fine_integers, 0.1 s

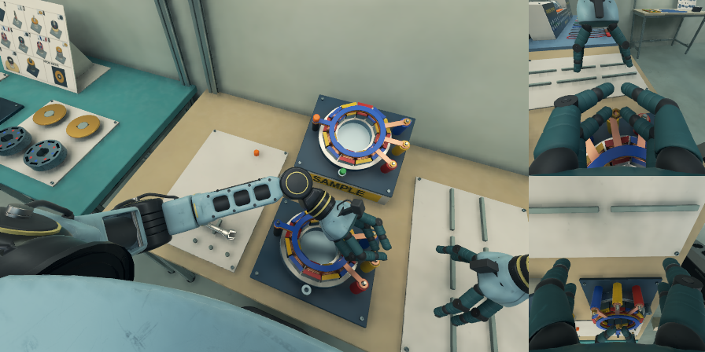R 351 -291 987, 0 26 -97, -100 1 0, 112, tips 19 -66 132, 19 66 131, -19 66 131, -19 -66 131. L 349 -133 1018, -20 -92 -34, -98 21 0, 8, tips 19 13 130, 19 -11 129, -19 -14 130, -19 12 130. Base. Camera 119 25 1531, 51 21 -83, 38 -93 0
35094,-29068,98694,-20725,20944,2712,11170,1890,-6638,13152,1857,6568,13144,-1857,6571,13143,-1857,-6595,13109,34861,-13288,101779,12758,-15737,8916,757,1878,1258,12990,1857,-1118,12945,-1857,-1379,13030,-1857,1207,12999,0,0,0

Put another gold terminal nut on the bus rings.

35100,-29067,98686,-20726,20945,2713,11170,1897,-6632,13156,1857,6559,13151,-1857,6561,13150,-1857,-6655,13116,35163,-14709,100917,12612,-15824,8792,752,1878,1264,12988,1857,-1063,12956,-1857,-1126,12937,-1857,943,12889,19,13,1
